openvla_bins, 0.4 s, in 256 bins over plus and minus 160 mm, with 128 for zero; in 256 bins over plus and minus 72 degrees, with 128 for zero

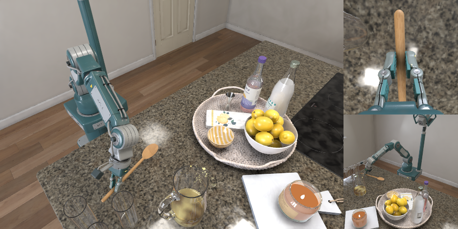R -197 250 757, -24 90 35, -83 -38 40, 11. Base. Camera 776, -1 -72 -70

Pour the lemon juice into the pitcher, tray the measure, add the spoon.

129 109 120 126 127 129 1 128 128 128
